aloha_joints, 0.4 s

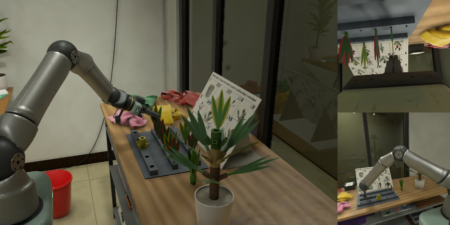R joints -55 52 -1 82 -89 44 124, 585 495 120, 86 0 -51, 0 100 0, 2. Torso joints 504. Base. Camera 230 -918 703, 26 89 -37, 96 -29 -2
[-0.958, 0.910, -0.010, 1.435, -1.548, 0.772, 2.167, 0.01, 0.504, 0.000, 0.000, 0.000]

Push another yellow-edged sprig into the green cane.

[-0.848, 0.710, 0.093, 1.518, -1.402, 0.720, 1.930, 0.00, 0.505, 0.000, 0.000, 0.000]
